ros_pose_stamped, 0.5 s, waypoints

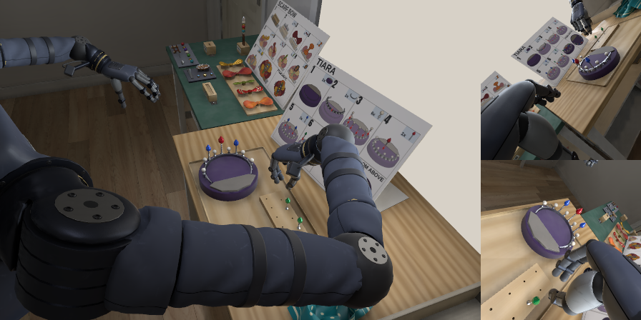R 578 -160 104, 5 3 -100, 15 99 4, 18, tips 15 31 125, 24 63 126, 6 63 125, -10 40 66, -21 39 59. L 547 365 146, 15 -31 -94, -41 85 -35, 96, tips 15 12 123, 21 -106 124, 4 -106 125, -13 -107 122, -28 -104 102. Base. Camera 7 -477 738, 59 47 -66, 63 -78 1
right_pose: {position: {x: 0.5777, y: -0.1598, z: 0.1043}, orientation: {x: 0.076, y: 0.997, z: 0.019, w: 0.025}}
right_gripper: {position: 0.0178}
right_thumb: {thumb_x: 0.0152, thumb_y: 0.0305, thumb_z: 0.1245}
right_index: {index_x: 0.0236, index_y: 0.0632, index_z: 0.1256}
right_middle: {middle_x: 0.0063, middle_y: 0.0635, middle_z: 0.1252}
right_ring: {ring_x: -0.0099, ring_y: 0.0401, ring_z: 0.0661}
right_little: {little_x: -0.0211, little_y: 0.0389, little_z: 0.0592}
left_pose: {position: {x: 0.5470, y: 0.3647, z: 0.1458}, orientation: {x: -0.219, y: 0.960, z: -0.172, w: 0.038}}
left_gripper: {position: 0.0960}
left_thumb: {thumb_x: 0.0150, thumb_y: 0.0120, thumb_z: 0.1231}
left_index: {index_x: 0.0211, index_y: -0.1057, index_z: 0.1242}
left_middle: {middle_x: 0.0040, middle_y: -0.1062, middle_z: 0.1253}
left_ring: {ring_x: -0.0126, ring_y: -0.1069, ring_z: 0.1215}
left_little: {little_x: -0.0282, little_y: -0.1044, little_z: 0.1022}
base: {forward: 0.0000, left: 0.0000, turn_left: 0.000}

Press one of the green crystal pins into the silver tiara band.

right_pose: {position: {x: 0.5705, y: -0.1831, z: 0.0933}, orientation: {x: 0.074, y: 0.997, z: 0.018, w: 0.023}}
right_gripper: {position: 0.0175}
right_thumb: {thumb_x: 0.0153, thumb_y: 0.0306, thumb_z: 0.1245}
right_index: {index_x: 0.0236, index_y: 0.0629, index_z: 0.1259}
right_ring: {ring_x: -0.0100, ring_y: 0.0398, ring_z: 0.0662}
right_little: {little_x: -0.0210, little_y: 0.0389, little_z: 0.0589}
left_pose: {position: {x: 0.5468, y: 0.3658, z: 0.1456}, orientation: {x: -0.219, y: 0.960, z: -0.172, w: 0.038}}
left_thumb: {thumb_x: 0.0150, thumb_y: 0.0119, thumb_z: 0.1231}
base: {forward: 0.0002, left: 0.0000, turn_left: 0.001}
